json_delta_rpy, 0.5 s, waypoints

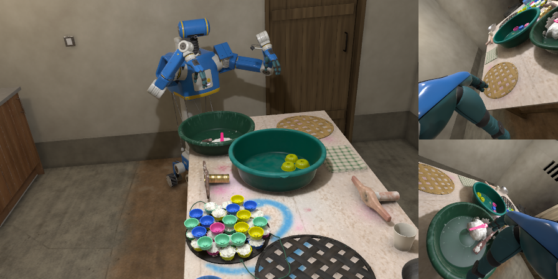R 557 -251 320, 0 0 -100, 100 0 0, 96, tips 15 -12 123, 21 106 124, 4 106 125. L 567 269 278, 0 0 -100, -100 0 0, 96, tips 15 12 123, 21 -106 124, 4 -106 125. Base. Camera 2387 -1221 1007, -78 43 -45, 51 86 -8

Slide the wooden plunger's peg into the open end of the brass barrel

{"right": {"position": {"x": 0.8, "y": 1.3, "z": -0.3}, "rotation": {"roll": -0.1, "pitch": 0.0, "yaw": 0.0}}, "left": {"position": {"x": 0.8, "y": 1.2, "z": -0.9}, "rotation": {"roll": -0.1, "pitch": 0.1, "yaw": 0.0}}, "base": {"forward": 15.4, "left": -161.9, "turn_left": 11.0}}
